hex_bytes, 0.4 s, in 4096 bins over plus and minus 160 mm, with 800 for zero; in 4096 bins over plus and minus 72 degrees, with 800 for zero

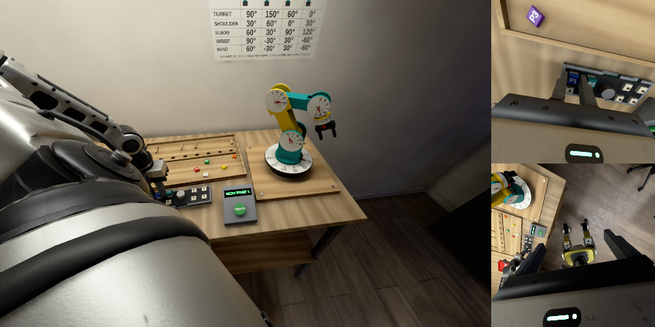R 284 -56 144, 0 100 0, 71 0 -71, 110. L -289 438 328, 0 100 0, 98 0 17, 22. Base. Head 45 43. Camera 480, 0 68 73, 100 0 0

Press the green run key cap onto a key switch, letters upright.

80080080080080080000084E8456BA800802806CC7800800800800800
